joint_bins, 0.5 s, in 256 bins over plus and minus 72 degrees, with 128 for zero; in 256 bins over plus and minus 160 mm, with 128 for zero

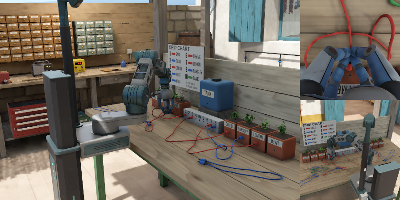R joints 14 -55 43 79 4 55 -8, 590 265 890, 6 0 -100, 69 72 4, 3, tips 0 -9 159, 13 0 159, 0 13 159, -12 0 159. Torso joints 594. Base. Camera -435 -1427 1466, 45 86 -24, 88 -48 -3

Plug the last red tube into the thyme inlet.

125 135 132 120 122 135 122 0 128 128 128 128 128 128 128 128 128 128 128 128 128 128 128 128
